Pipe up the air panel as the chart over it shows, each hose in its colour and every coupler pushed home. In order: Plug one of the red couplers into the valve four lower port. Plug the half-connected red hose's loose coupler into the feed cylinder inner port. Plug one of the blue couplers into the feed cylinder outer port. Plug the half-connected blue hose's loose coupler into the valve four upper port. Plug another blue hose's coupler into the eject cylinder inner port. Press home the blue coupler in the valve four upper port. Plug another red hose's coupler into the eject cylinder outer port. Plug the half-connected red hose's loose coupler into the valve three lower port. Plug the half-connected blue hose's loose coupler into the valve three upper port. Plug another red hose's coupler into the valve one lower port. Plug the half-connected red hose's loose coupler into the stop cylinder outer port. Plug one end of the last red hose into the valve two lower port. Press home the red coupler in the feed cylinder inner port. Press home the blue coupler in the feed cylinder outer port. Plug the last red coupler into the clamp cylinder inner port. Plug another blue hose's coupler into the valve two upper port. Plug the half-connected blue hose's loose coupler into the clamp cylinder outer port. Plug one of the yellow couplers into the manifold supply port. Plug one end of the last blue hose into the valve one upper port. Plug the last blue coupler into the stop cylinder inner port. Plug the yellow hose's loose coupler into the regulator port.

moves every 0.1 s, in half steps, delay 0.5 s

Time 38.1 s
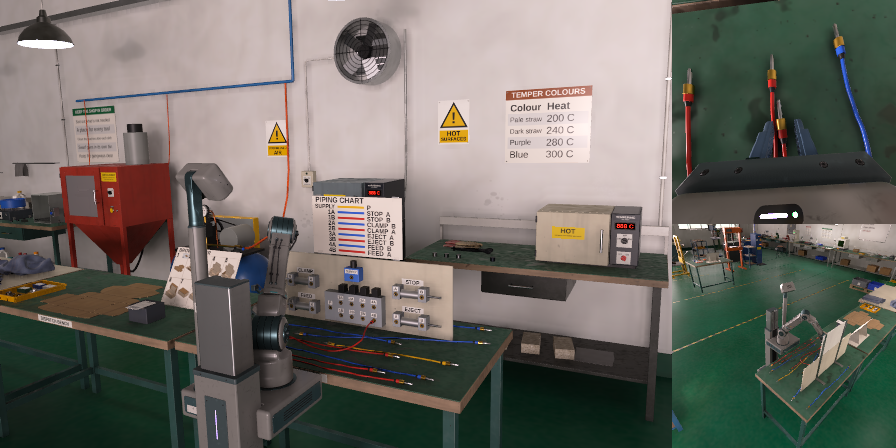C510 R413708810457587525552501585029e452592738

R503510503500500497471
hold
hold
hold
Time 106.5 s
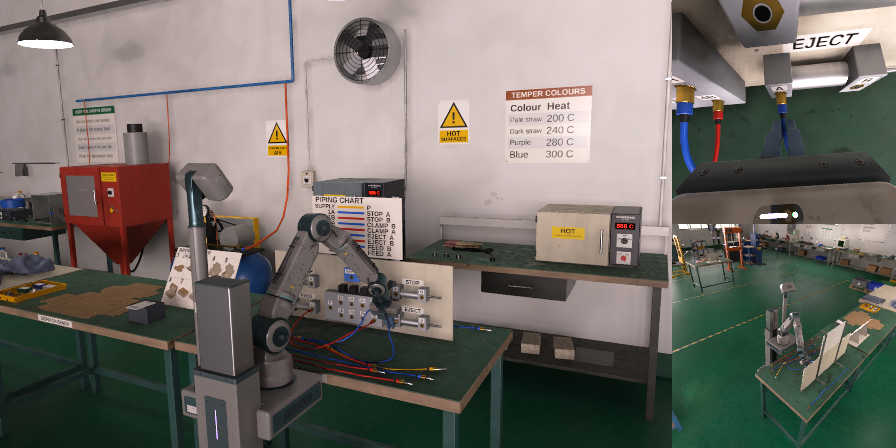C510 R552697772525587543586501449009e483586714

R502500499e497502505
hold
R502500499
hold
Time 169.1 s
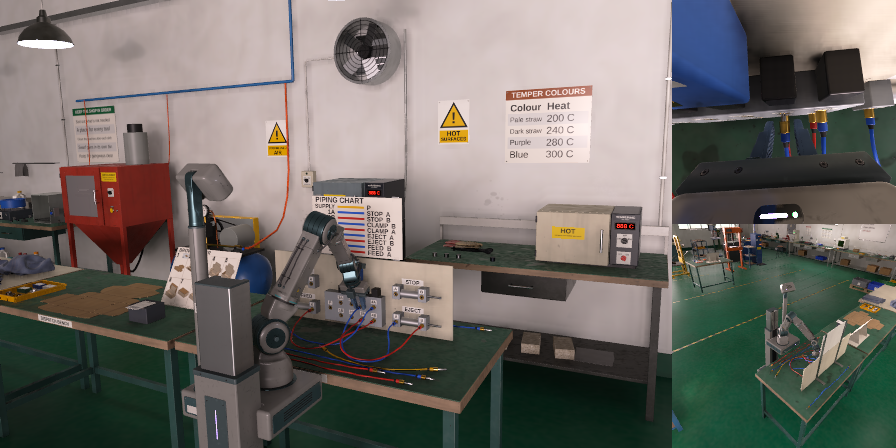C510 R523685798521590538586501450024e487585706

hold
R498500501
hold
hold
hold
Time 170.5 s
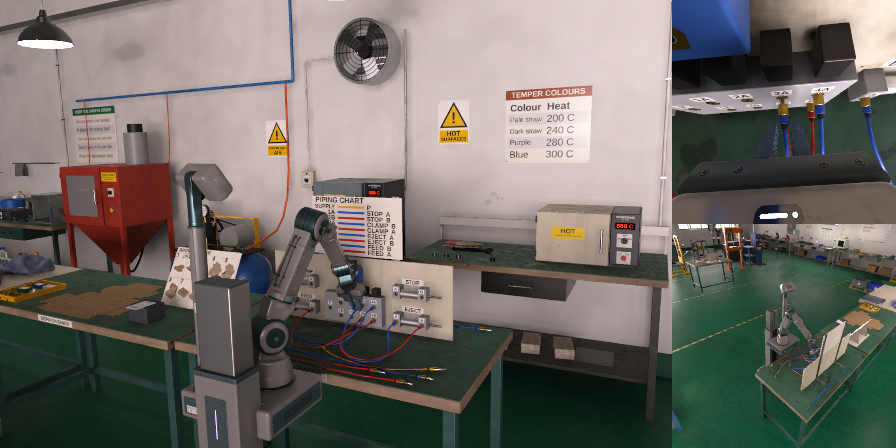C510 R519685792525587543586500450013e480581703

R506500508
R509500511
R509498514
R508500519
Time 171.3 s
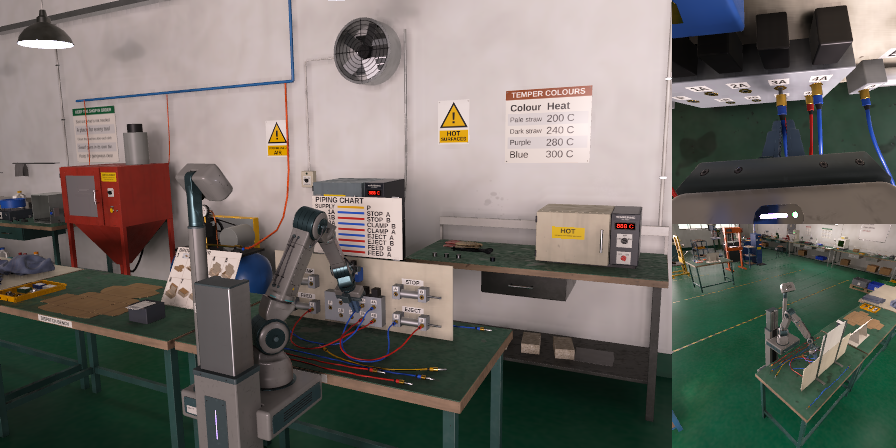C510 R518685790524587543587501450008e479580701

R511498519
R511498519
R510498515
R510498515503500497500
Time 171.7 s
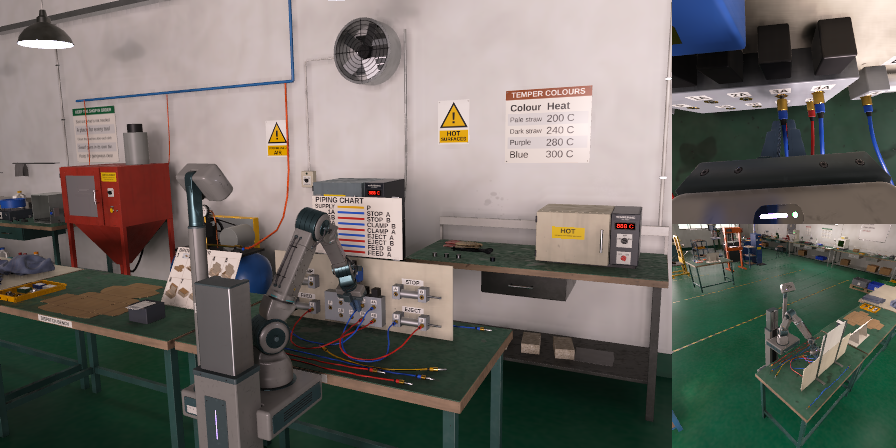C510 R520685793524587543587501450010e481581703

hold
hold
R505498509
R501498502
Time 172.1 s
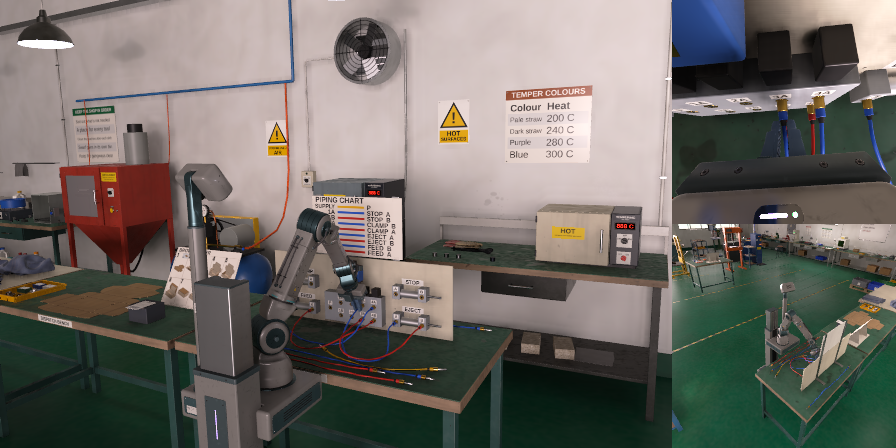C510 R521685794524588542586501450009e482582704

R499498493
R497500487
hold
hold
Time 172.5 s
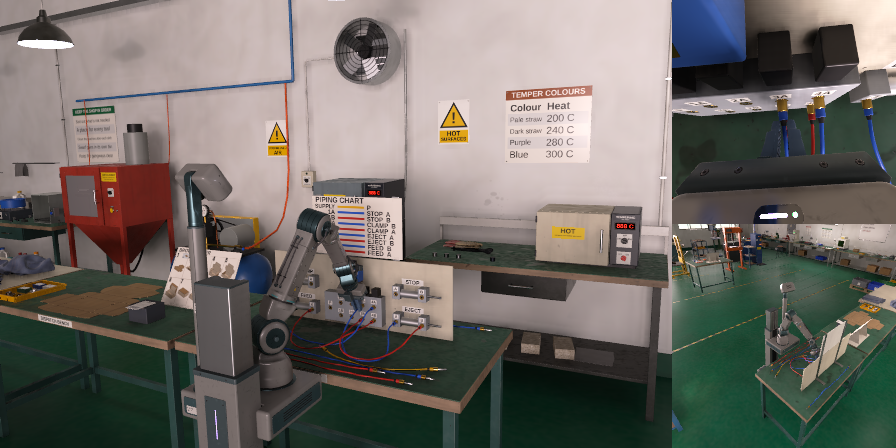C510 R521685794524588542586501450009e482582704

hold
R500500497500500500492
hold
hold
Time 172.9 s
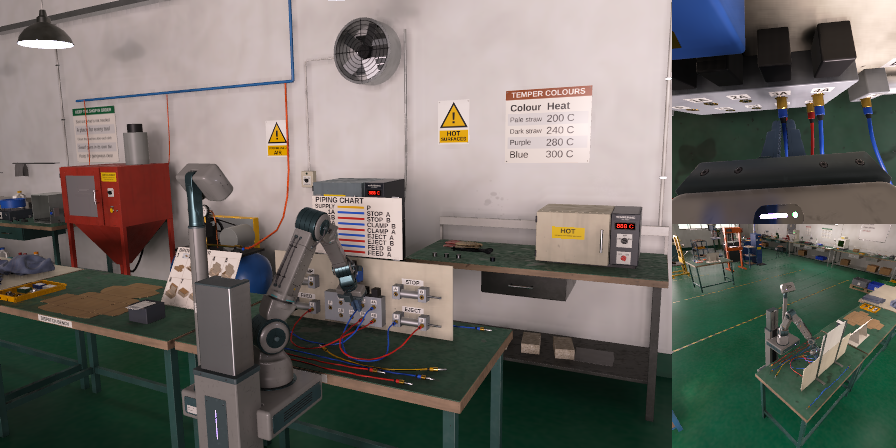C510 R520685793524587543587501450008e481581703

hold
hold
R499500496
R498500494
R496500493
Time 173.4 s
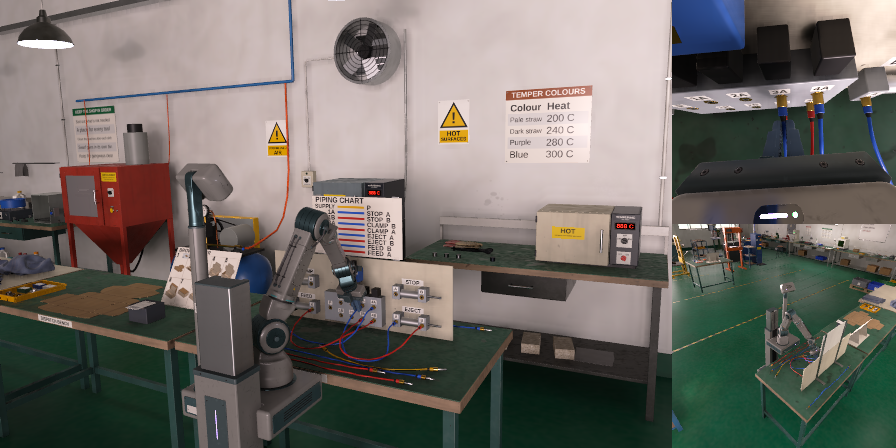C510 R520685792524587544587501450006e481581703

R495500491
R494500492
R495500494
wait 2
R499500496498500501521
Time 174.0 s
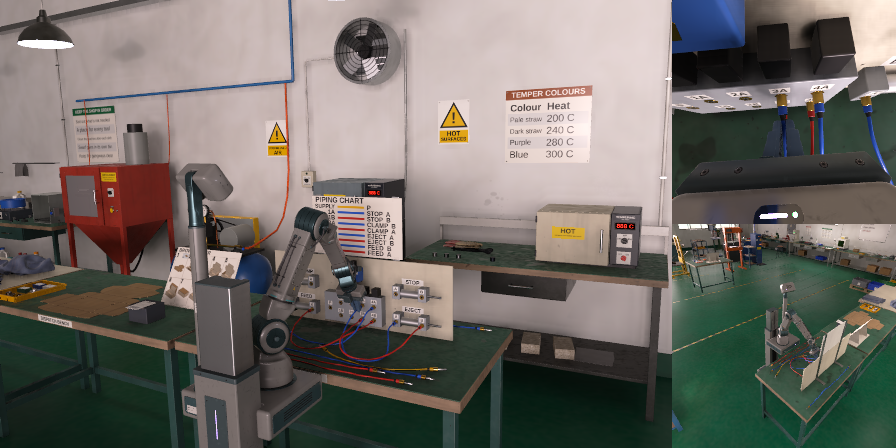C510 R520685792524587544587501450006e480581702

R500498497
hold
hold
hold
R497486497
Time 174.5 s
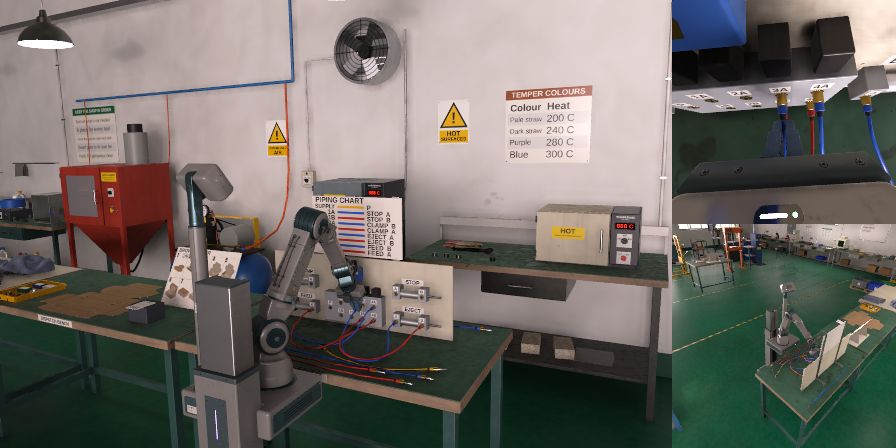C510 R520685792525586544587501450006e480580702

R492470494500498500500e496490477
R481452487499494498500
R469442482500486500500
R452436480500476500500
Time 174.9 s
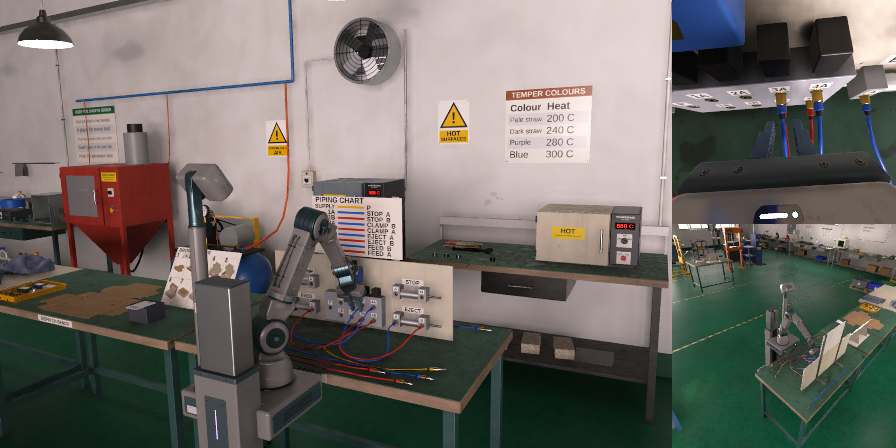C510 R520685792524587544587501450027e480580702

R441438477500468500504
R432448476500464500500
R430460476500464500500
R428472477498462501500e490494451
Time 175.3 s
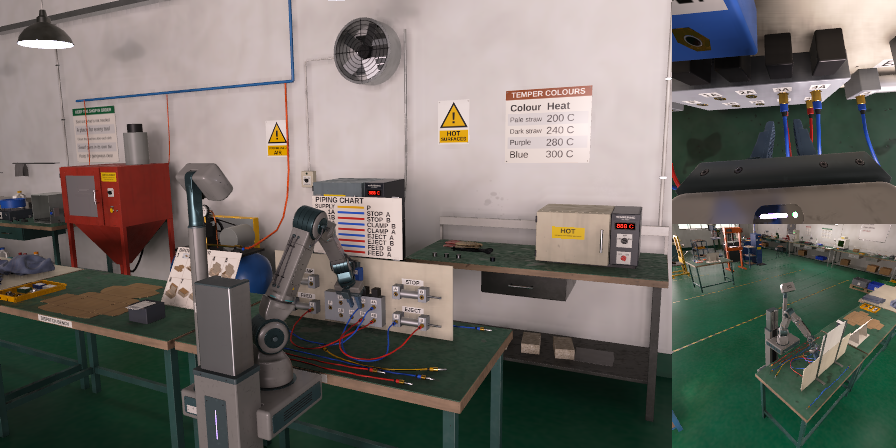C510 R518679790524587544587500452027e479578698

R426480481498462501500
R425484480500462503500
R422486479501462502500
R421488481501462502500
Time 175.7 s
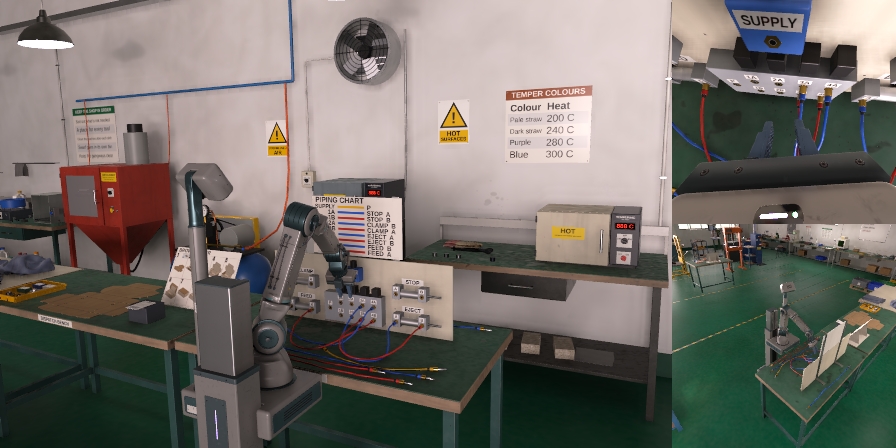C510 R506667786515587548595500470031e472574685

R420492483500464500500
R417496486498464501500
R414498489498462501505
R412502488498462501500
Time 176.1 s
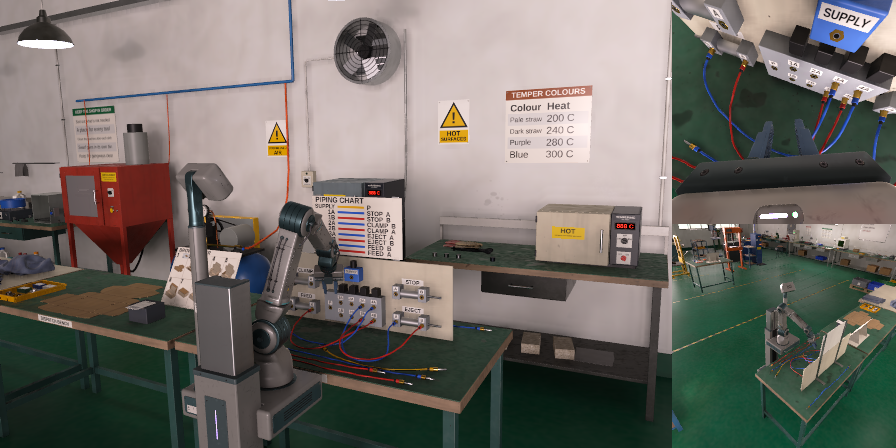C510 R491662781502587549600500496031e470573676

R410506490500462500500
R406510488501462502500
R404512489501464502500
R403514490498464501500
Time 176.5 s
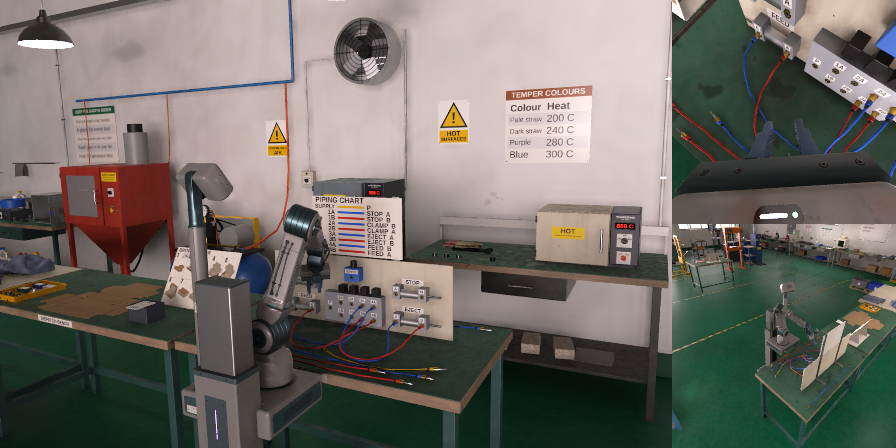C510 R475660777489587548597500523031e475575669

R400518493498462501503
R400520493500462500500
R402520489501464502500
R399524489500464500500
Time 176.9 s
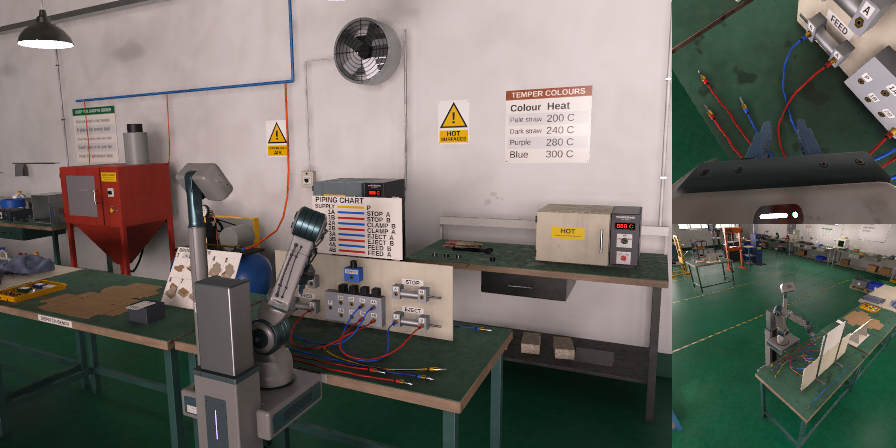C510 R456661775476587543588500548036e481577670

R400528490498464501503
R407534487498464501503
R415542480501468502496
R426558471501474502500
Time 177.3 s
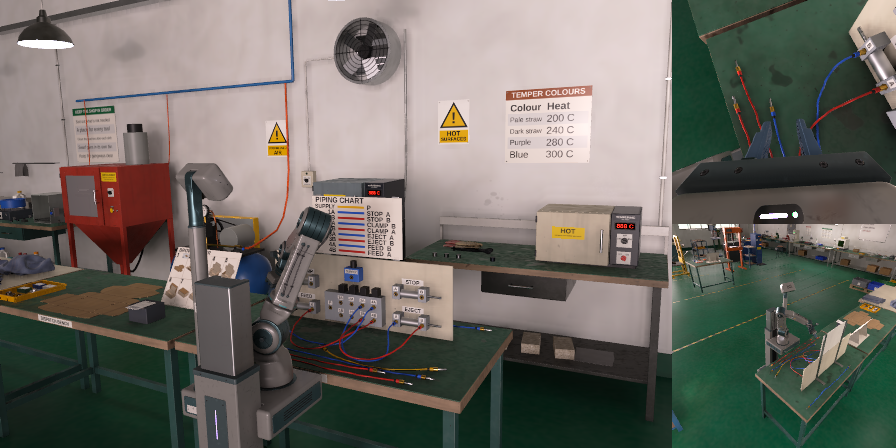C510 R435665774465587535571501570036e483578678

R434574469500480500500
R450588466500486500500
R463594469500492500500
R479584476
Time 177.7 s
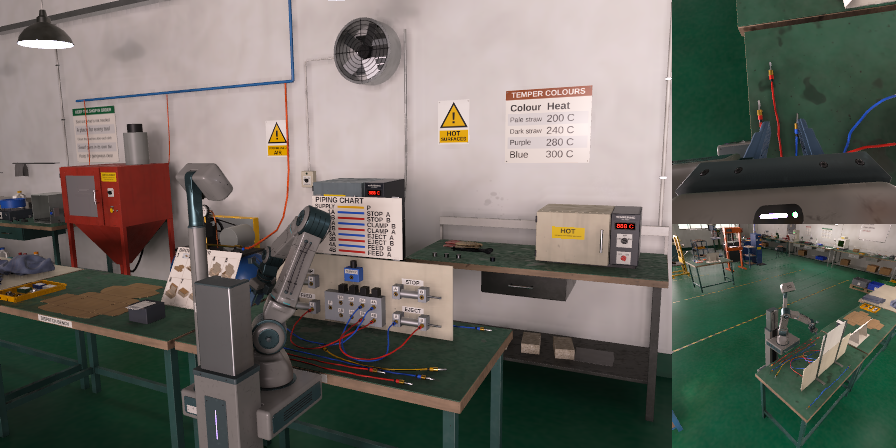C510 R415671771457587524551501586039e482579692

R488568486500498500500
R496548493
R502532496
R503514497
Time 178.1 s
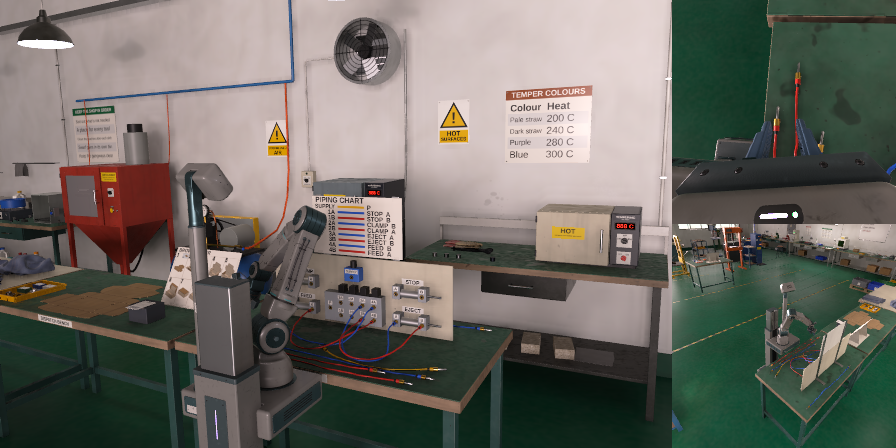C510 R401686765454587517537501593035e478581707

R502504499
R500500500
hold
hold
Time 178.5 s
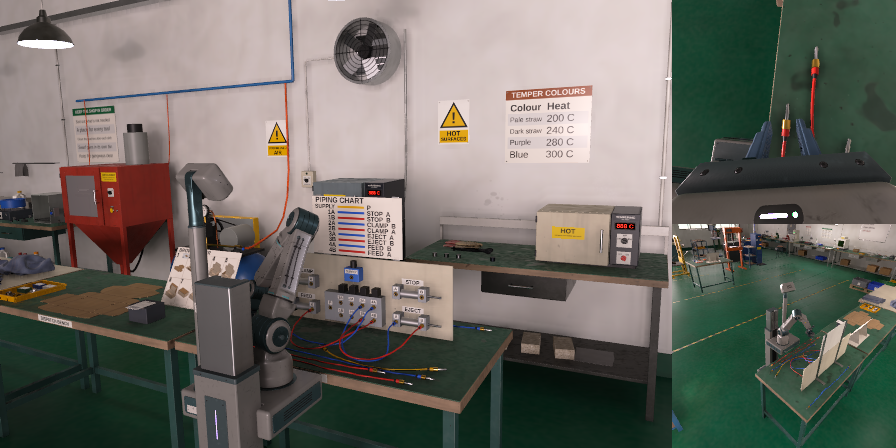C510 R398701762453587516535501594035e471584719

hold
R501512502
R503524503
R501530504
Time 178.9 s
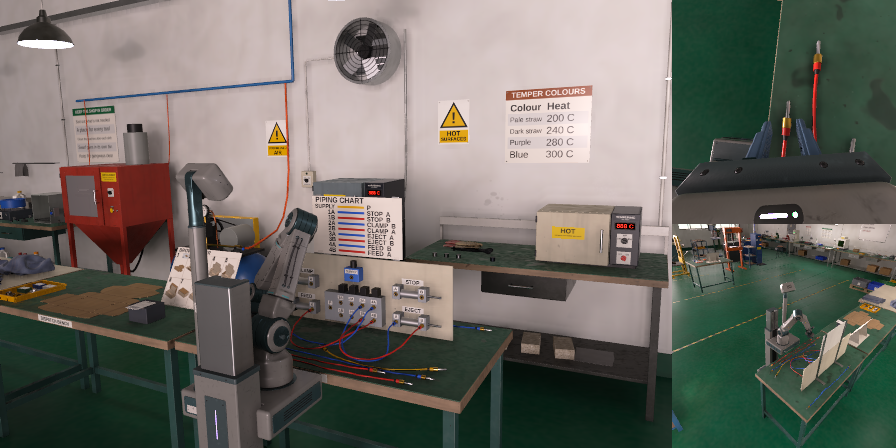C510 R398703761453587516535501594035e471584720

R501528502
R500518500
hold
hold
R500500500501500502466
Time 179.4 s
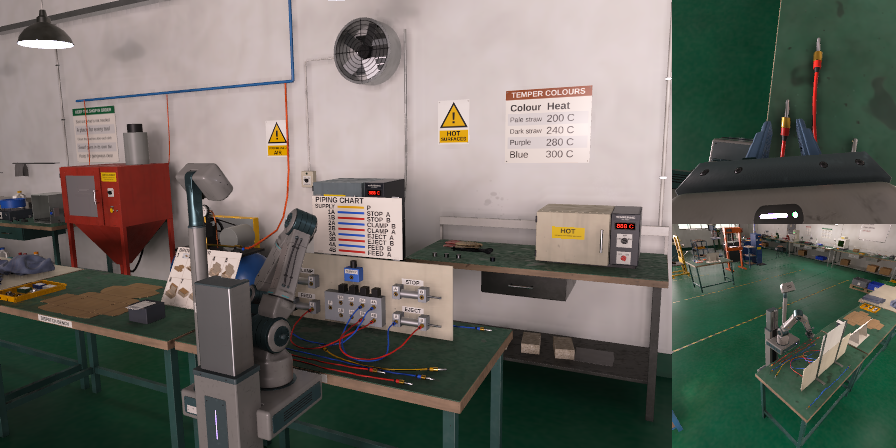C510 R398705762453587516535501594035e470585722

hold
R502500499500500500500
hold
hold
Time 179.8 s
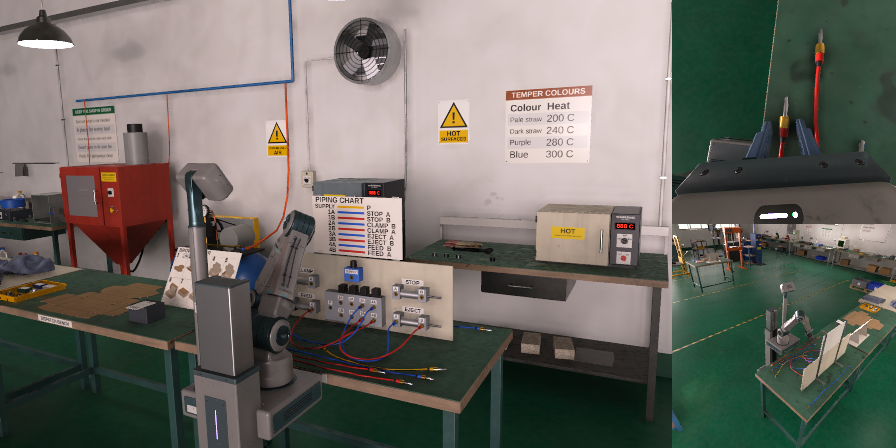C510 R398709762453587516535501594035e468587726

hold
R500488500
R500472500
R501452502500502500500
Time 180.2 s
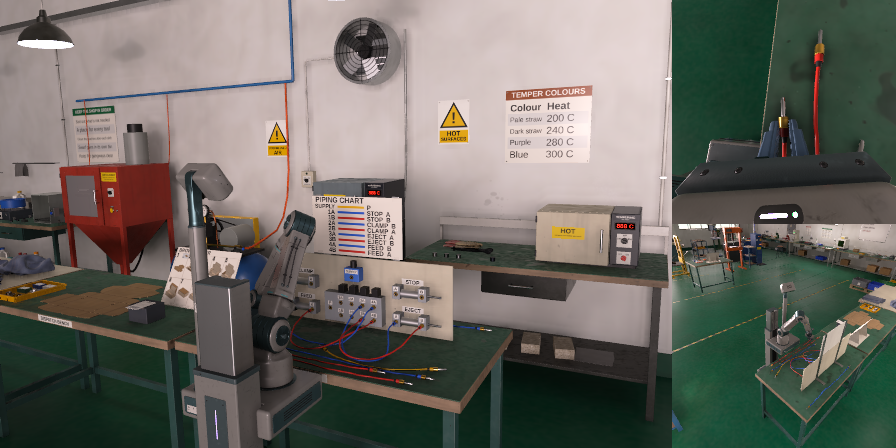C510 R398709762453586517535501594014e469587726

R505436503500504500500
R513420510500508500500
R520410514500512500500
R530408519500516500500
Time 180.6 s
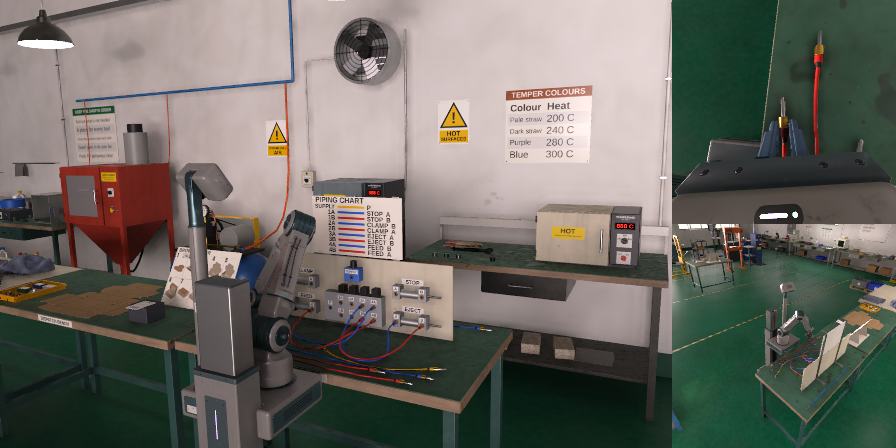C510 R398708762453587517535501594014e469586725

R536414524501522502500
R545422528500530503500
R551432530498534501500
R557446533500536500500
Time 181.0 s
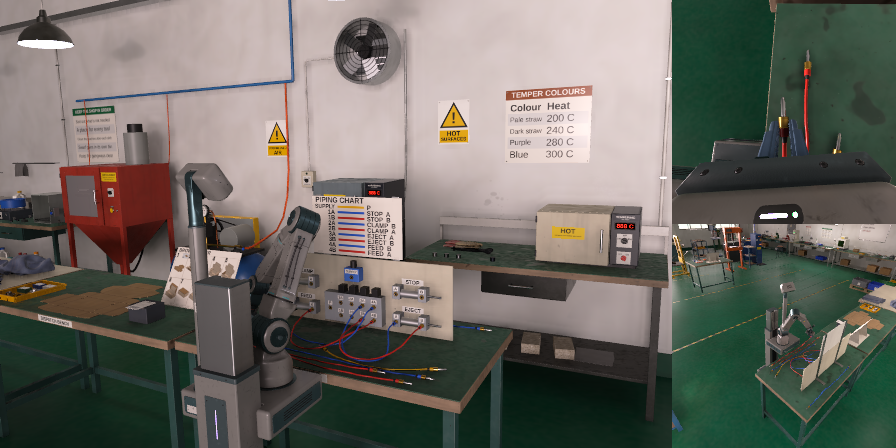C510 R400693763454587519539501592014e473582713

R559460536500536500500
R561472535500536500500
R561478535500536500500
R560486533500538500500
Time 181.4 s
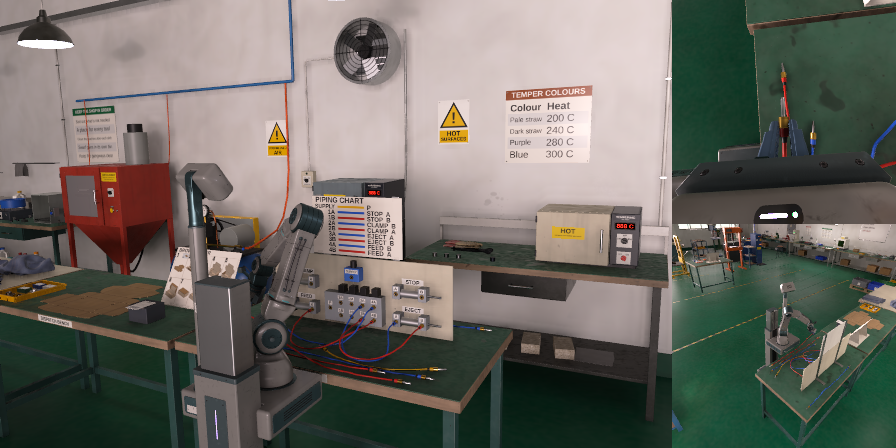C510 R408676768458587527555501583014e476577696

R560492533500538500500
R560496533502536499500
R562500534502536499500
R565506534500538500500e448490510
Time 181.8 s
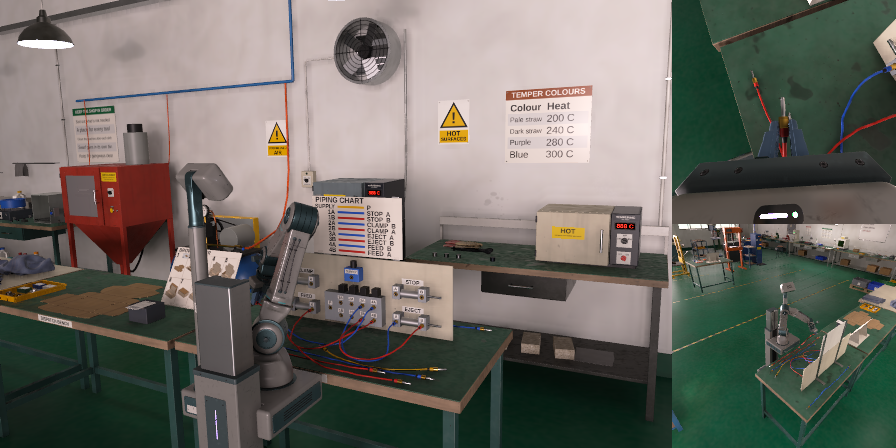C510 R421668775466587537575501566014e473574685

R564508532500538500500
R564510527499536498500
R566512523499536498500
R569518523502536499500
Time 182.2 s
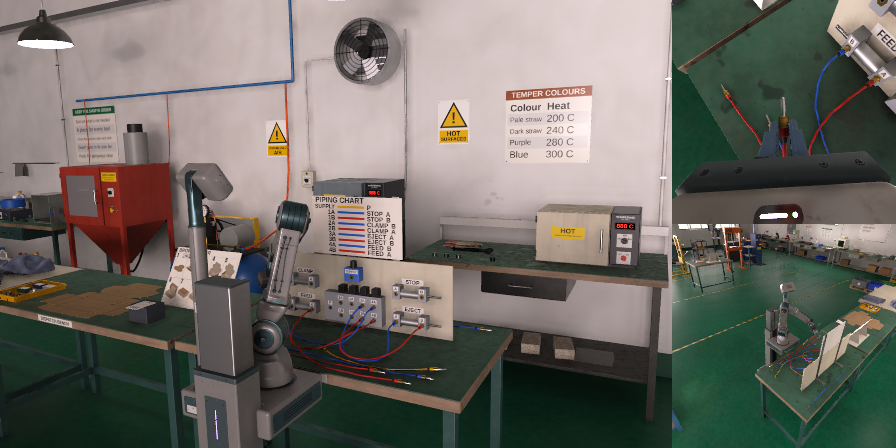C510 R433666782477586545590501544014e466572682

R571522521502536499500
R575528518500538500500
R577534516500538500500
R578548512500536500500
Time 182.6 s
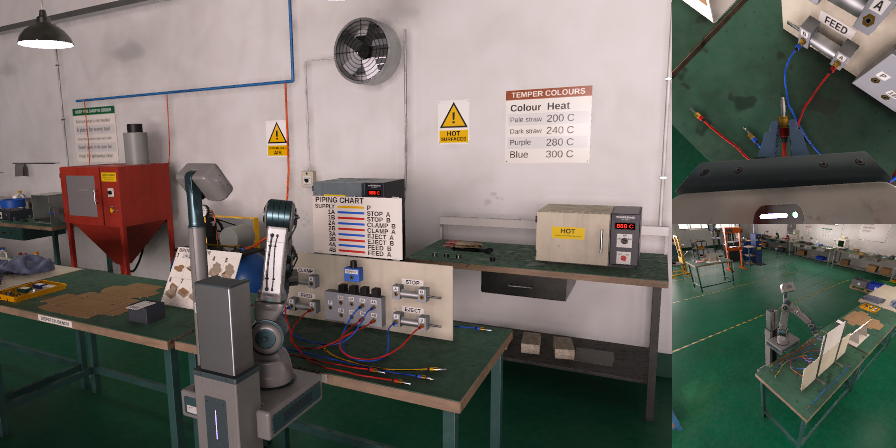C510 R447668788490587548598501519014e456570685

R582558510499536498500
R582562504499534498500
R579562501502530499500
R580562505502526499500
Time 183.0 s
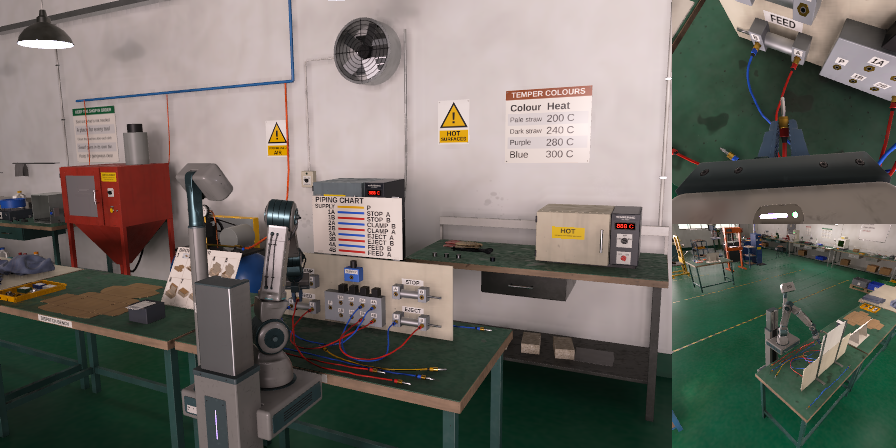C510 R461673792503587550600501492014e456571691

R578558515500524500500
R568546524499518498500
R553534529500512500500
R533518527500506500500
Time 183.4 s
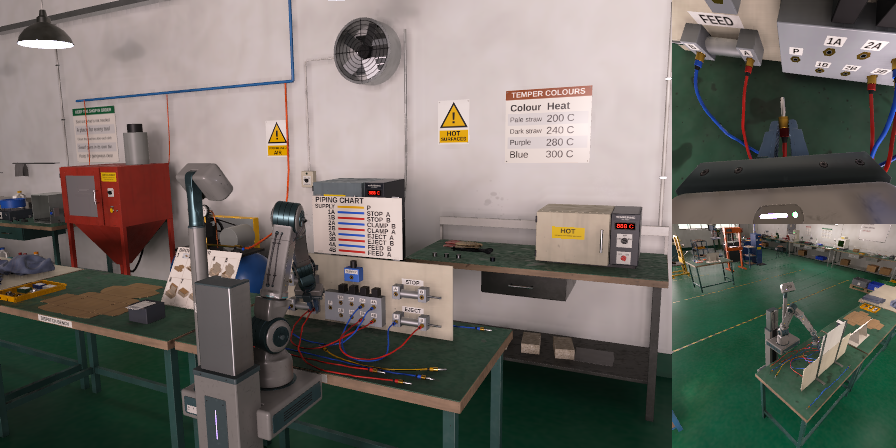C510 R478685794515587547595501468014e461574702

R518508521500504500500
R508502512
hold
hold
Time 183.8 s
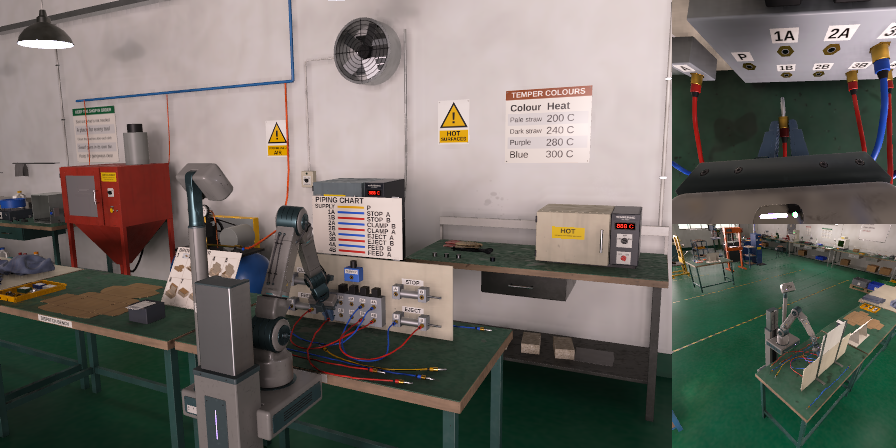C510 R492696798522587545589501455014e463579715

hold
R498498504
R498496510
R499496511497502500500
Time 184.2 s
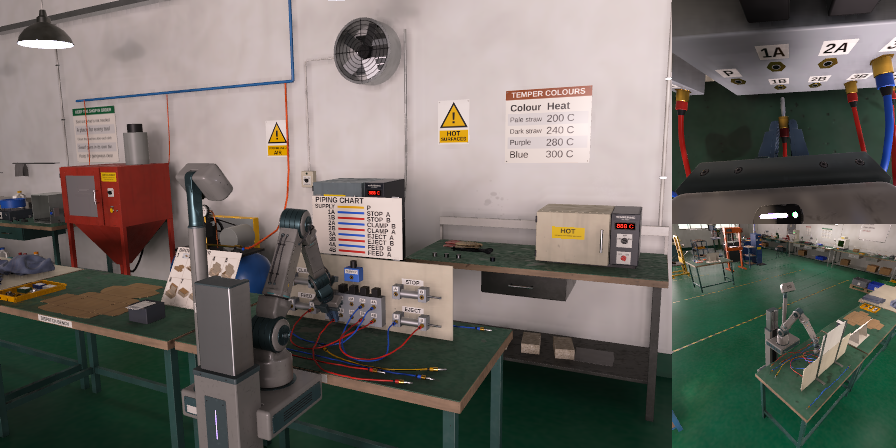C510 R496698802523587544588501452014e466582720

R505498509
R506500508500500500500
R505500506e513504500
R502500506
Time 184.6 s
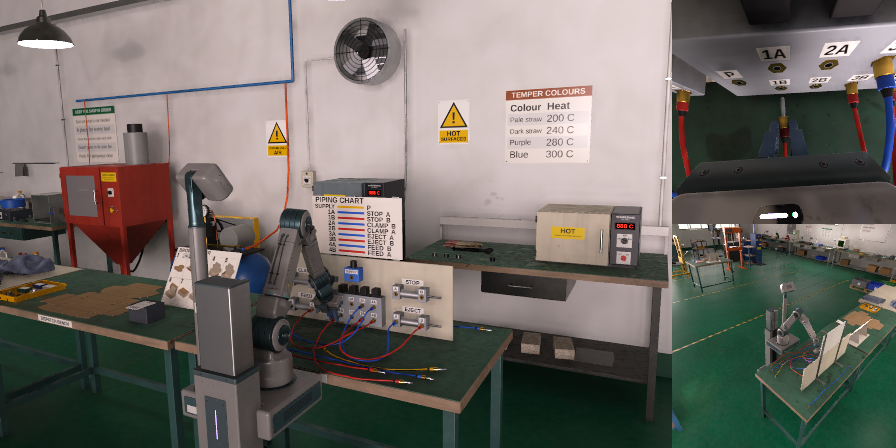C510 R496698803523587544588501452014e466583720

R502500506
R501500507
R501498507
R504498507
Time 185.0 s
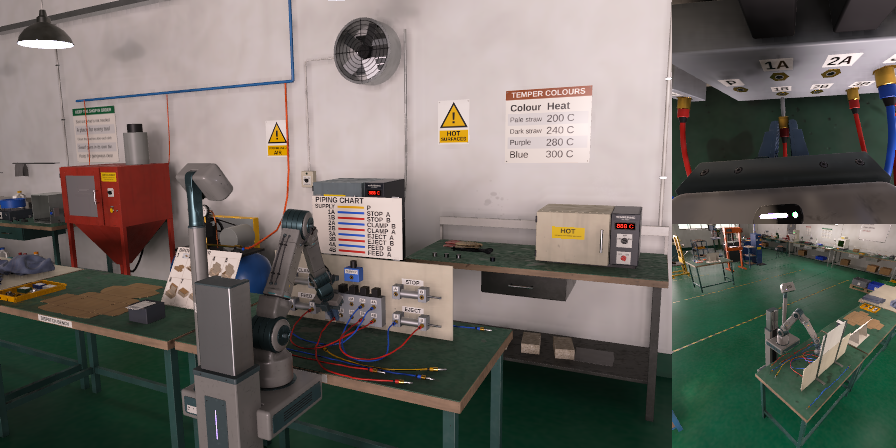C510 R497698804523587544588501452014e467583721

R503498510
R505500512
R503500510
hold
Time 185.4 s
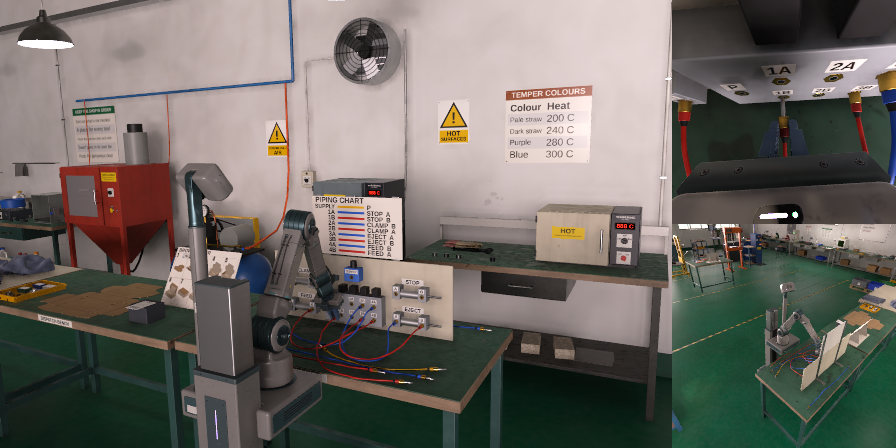C510 R497698806523587544588501452014e469584721

hold
hold
R500500506
R501500510
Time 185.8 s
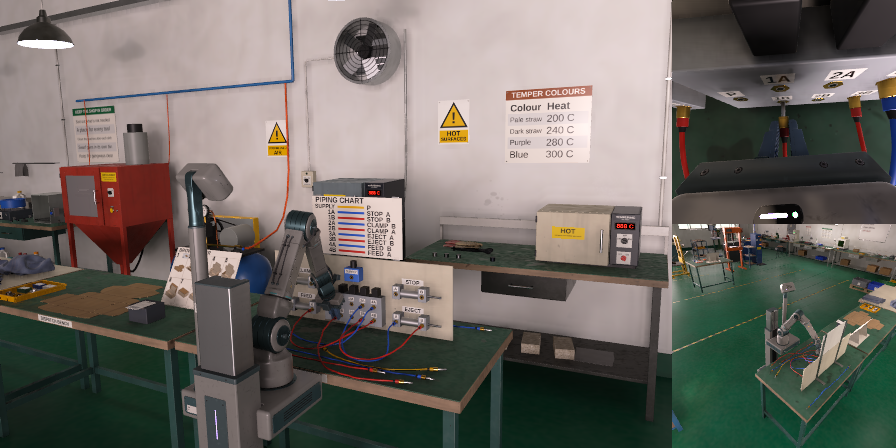C510 R498698807524587543587500451014e470585722

R502500512
R503498513
R503498513
R503498513
R502498512
R503498513
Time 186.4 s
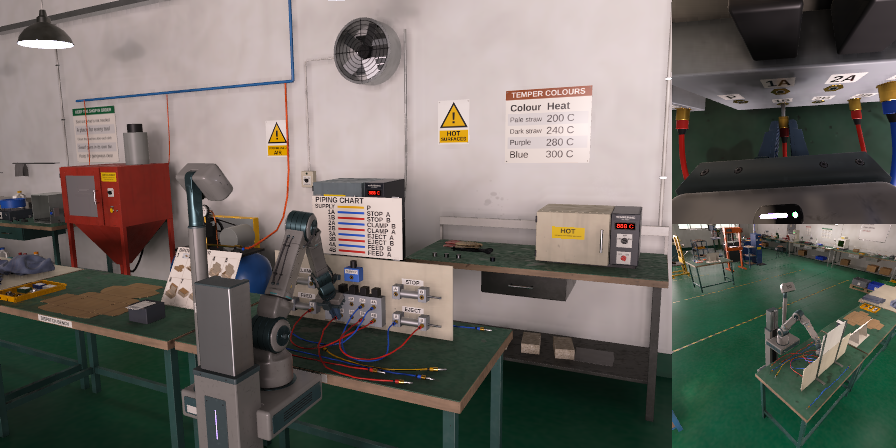C510 R499698808524587543587500451014e470585722

hold
hold
R501498510
hold
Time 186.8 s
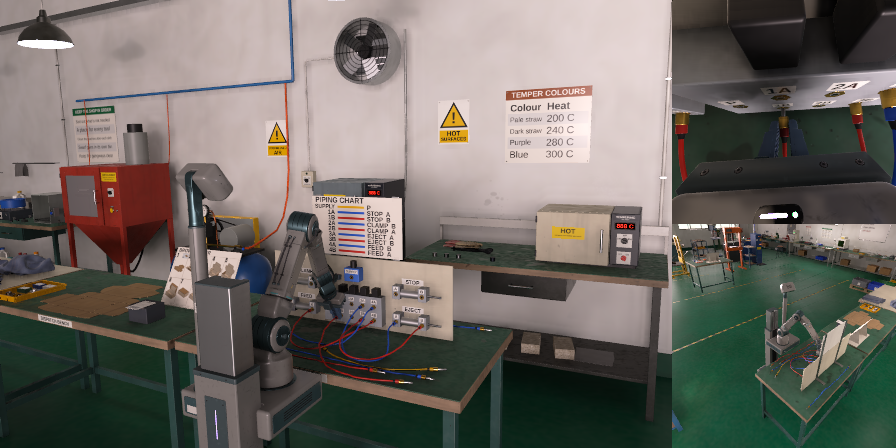C510 R499698809524587543587500451014e471586723

R501498510503498500514
R500498506503498500510
R499500498
R499498493
hold
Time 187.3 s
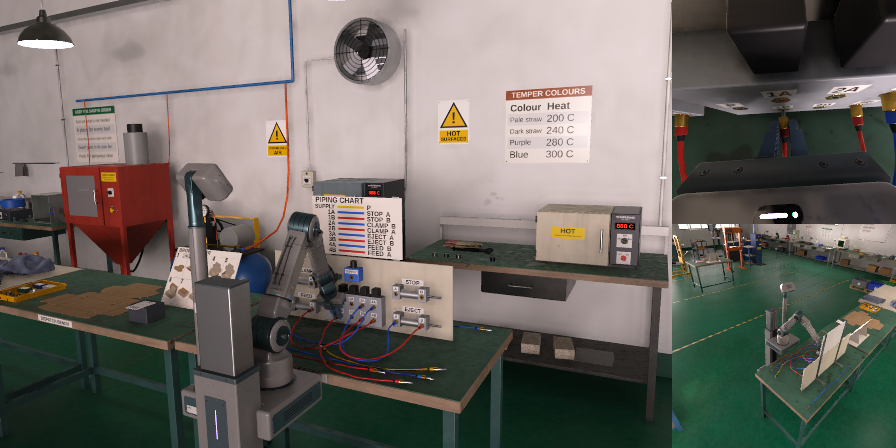C510 R500698810523588542587500451014e472587723

hold
hold
R494502487502504499503
R488506473502506499493
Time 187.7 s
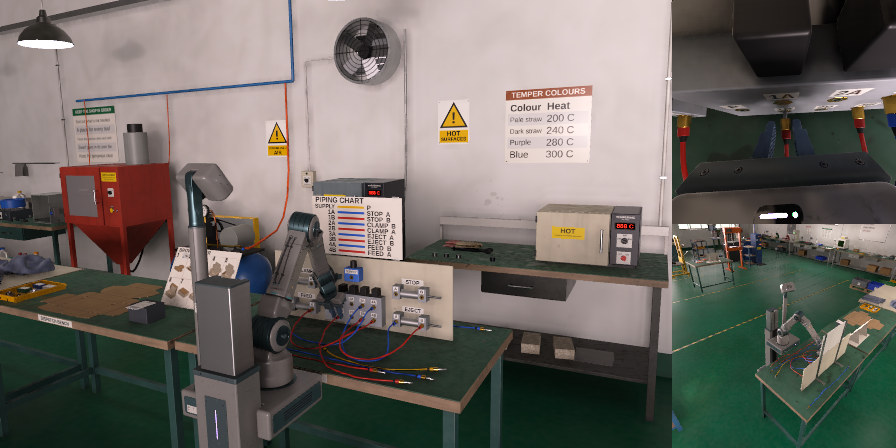C510 R499698810523587543588501452024e472586723

R480506467
R483506467500502500487
R488504476
R492502488500500500497
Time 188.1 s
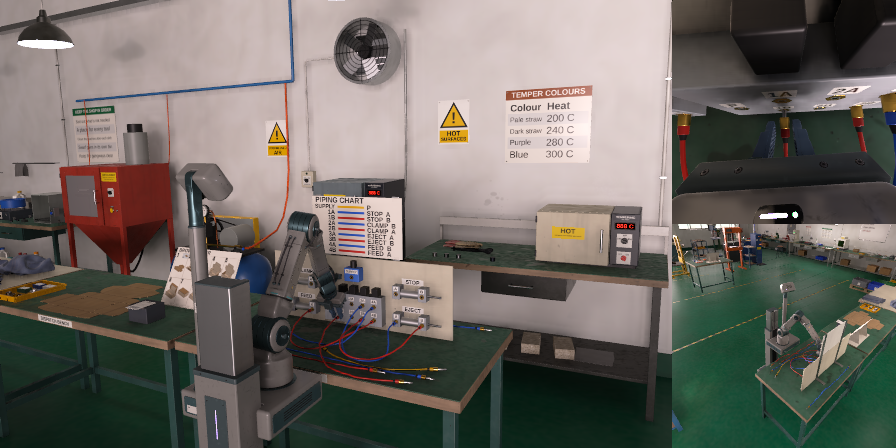C510 R500698810523587544588501452024e472586723

R497502497
R499502498500500500503
R503500503
R508500506
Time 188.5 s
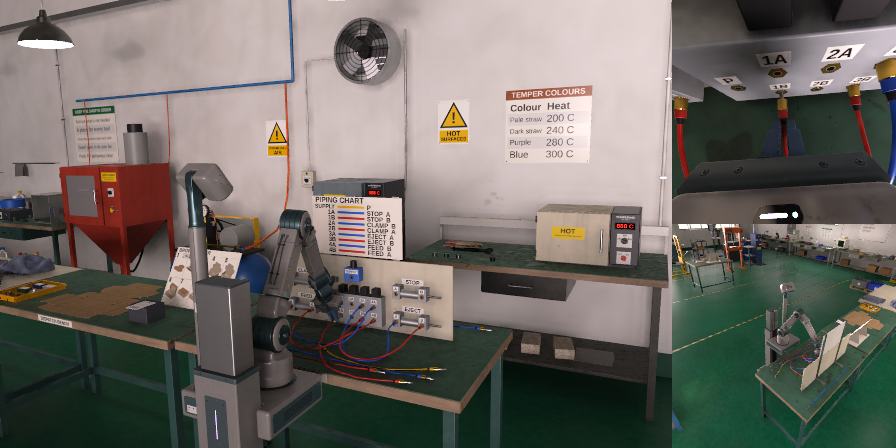C510 R496699803525587544586501450009e465583722

R509500511
R507500515
R509498516
R509498516500500500500
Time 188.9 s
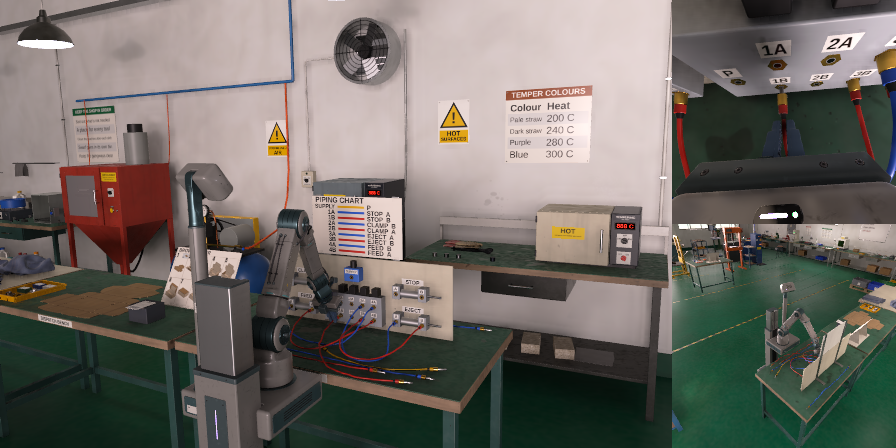C510 R495699803525586544586501450008e463583722

R510498518
R514498522
R514500522
R513500518
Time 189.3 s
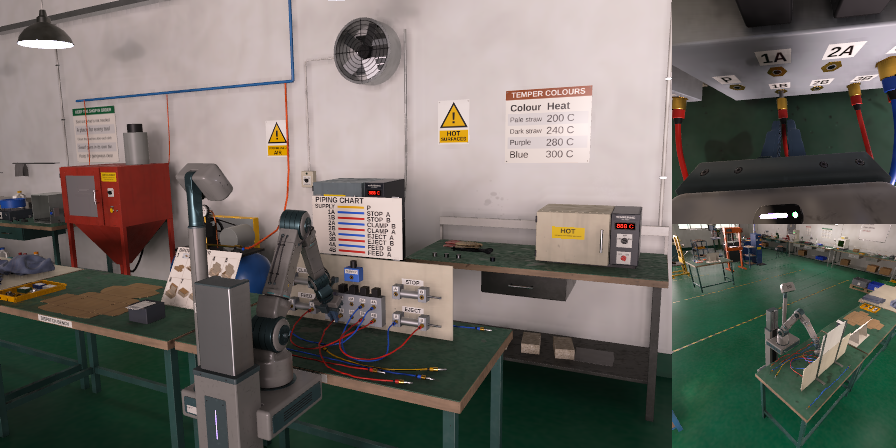C510 R497699804525587544586501450009e465584722

R510498515
R511498517
hold
hold
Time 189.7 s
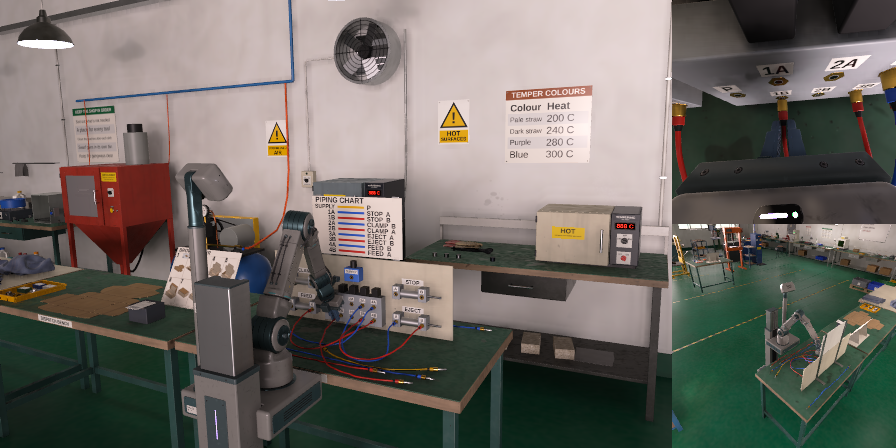C510 R498699806524587543586501450010e468585723

R508498509
R501498502
R498498494
R494498490
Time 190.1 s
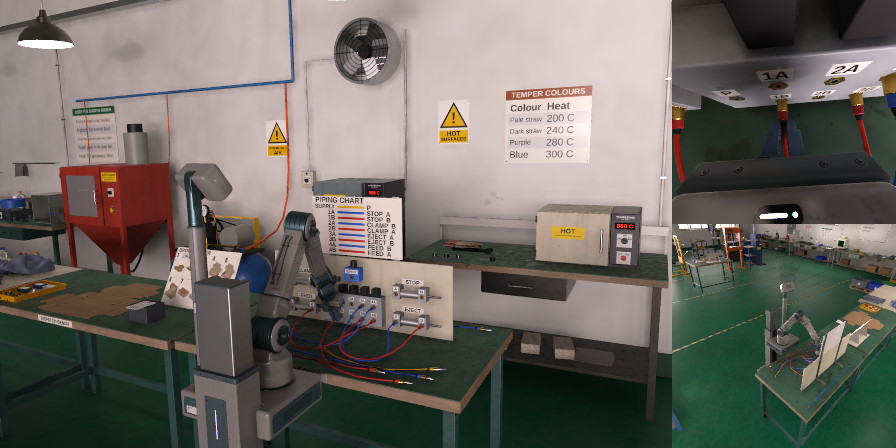C510 R498699807524587542586501450010e469586724

R494500490
R495500497
hold
R500498500500500500493
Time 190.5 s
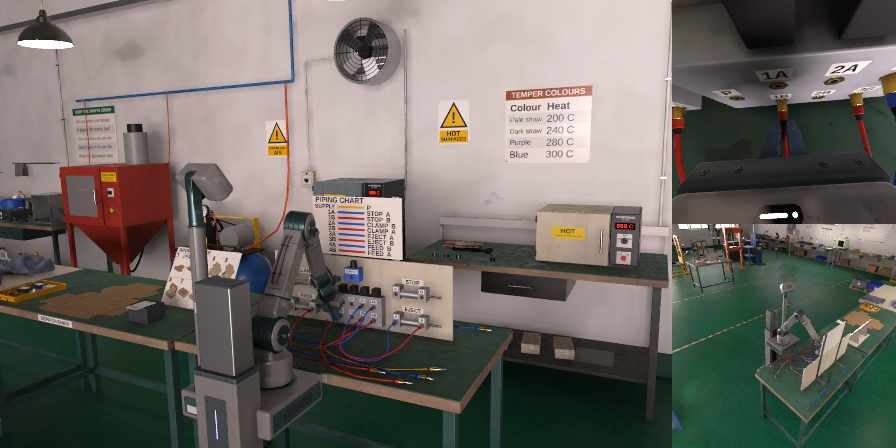C510 R498699807524587543586501450010e469585723

R500498500
R500500500
hold
hold
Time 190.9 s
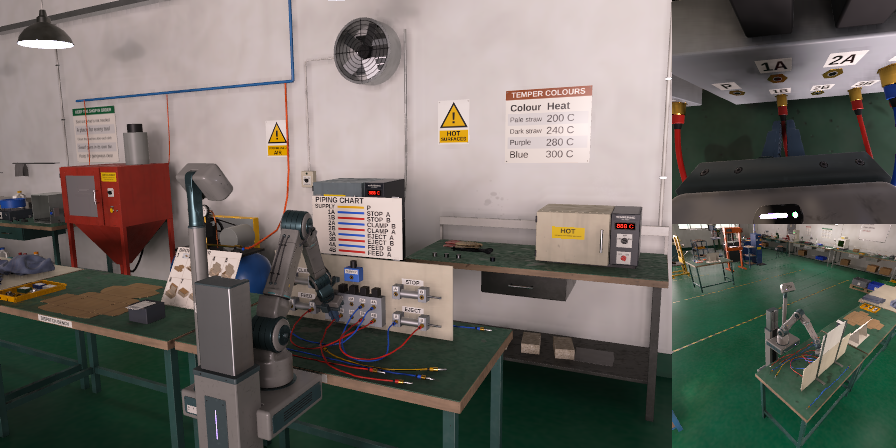C510 R497699806525587543586501449008e466584723

R499498498
R496498495
R496498493
R498498494
hold
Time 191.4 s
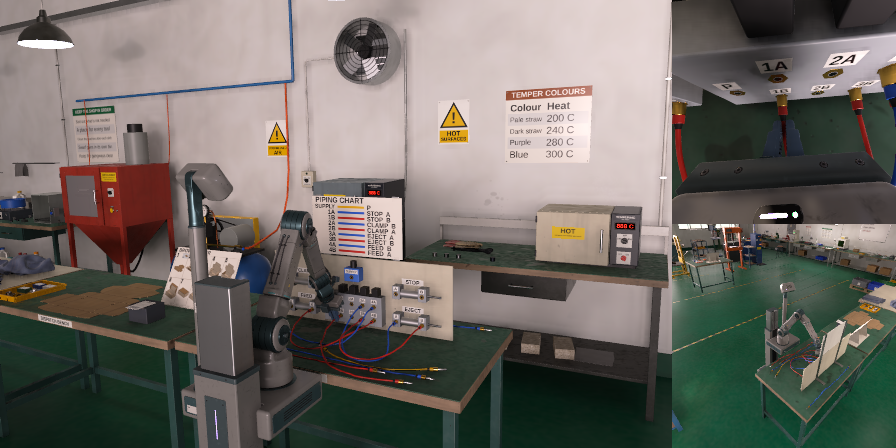C510 R497699806525587543586501449006e466584723

hold
R499500496500500500521
R500500497
hold
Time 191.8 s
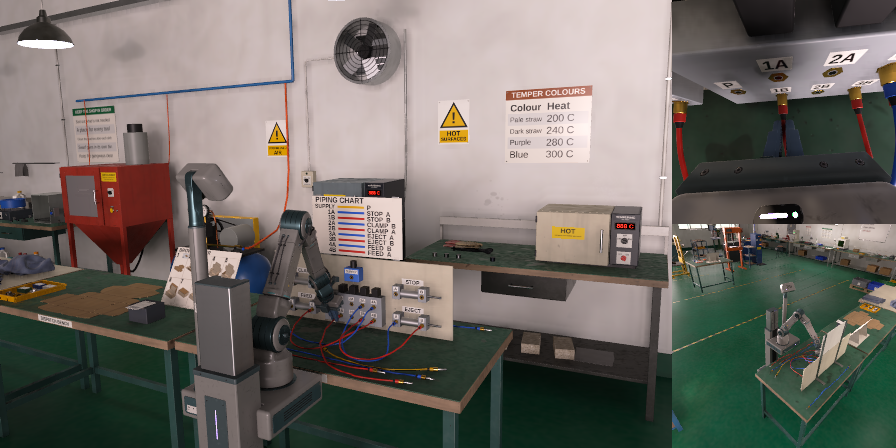C510 R497699805525586544586501450006e466584723

R501500502
hold
hold
hold
